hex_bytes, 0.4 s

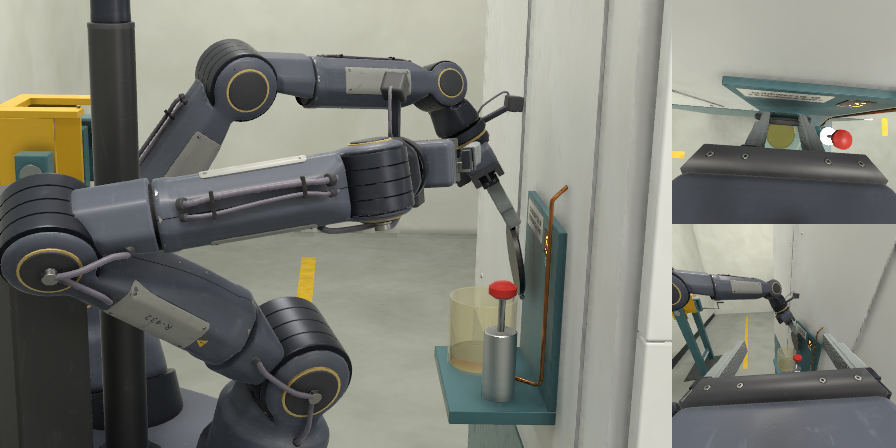R 102 242 1267, 28 7 96, 96 -12 -27, 110. L 265 402 1633, 51 86 0, -1 0 -100, 40. Camera 1542, 0 25 97, 100 -1 0

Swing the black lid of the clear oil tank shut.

8008008008008008000006268077987F17C680DACA
